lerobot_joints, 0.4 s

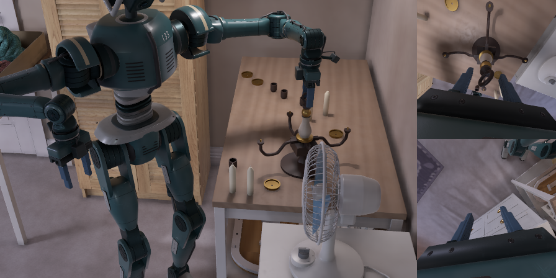R joints 79 95 -73 130 -88 89 -161, 316 -376 1082, 9 2 -100, -29 96 -1, 60. L joints 73 72 -62 101 87 -102 -98, 431 397 1093, 0 0 -100, 81 -58 0, 58. Torso joints 488. Base. Camera 1464 -779 1940, -68 50 -54, 61 79 -3
{"right_j1.pos": 78.6, "right_j2.pos": 94.9, "right_j3.pos": -73.5, "right_j4.pos": 130.4, "right_j5.pos": -87.9, "right_j6.pos": 88.7, "right_j7.pos": -161.1, "right_grip.pos": 55, "left_j1.pos": 72.9, "left_j2.pos": 71.5, "left_j3.pos": -62.2, "left_j4.pos": 101.2, "left_j5.pos": 86.8, "left_j6.pos": -102.2, "left_j7.pos": -97.5, "left_grip.pos": 53, "t1.pos": 488.4, "forward.pos": 0.0, "left.pos": 0.0, "turn_left.pos": 0.0}

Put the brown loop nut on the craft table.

{"right_j1.pos": 78.5, "right_j2.pos": 94.9, "right_j3.pos": -73.6, "right_j4.pos": 130.5, "right_j5.pos": -88.0, "right_j6.pos": 88.4, "right_j7.pos": -161.1, "right_grip.pos": 55, "left_j1.pos": 72.5, "left_j2.pos": 71.5, "left_j3.pos": -62.0, "left_j4.pos": 101.1, "left_j5.pos": 86.8, "left_j6.pos": -102.1, "left_j7.pos": -129.7, "left_grip.pos": 53, "t1.pos": 489.3, "forward.pos": 0.0, "left.pos": 0.0, "turn_left.pos": 0.0}
